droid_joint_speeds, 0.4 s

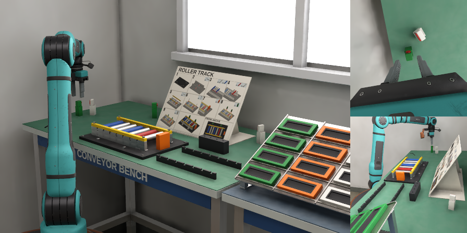R joints -65 10 91 0 78 -142, 355 631 928, 1 0 -100, 45 -89 0, 44. Base. Camera -496 -1936 1508, 46 85 -25, 88 -48 -1

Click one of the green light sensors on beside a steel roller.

[0.01, 0.01, 0.06, 0.01, -0.06, 0.02, 0.60, 0.000, 0.000, 0.000]
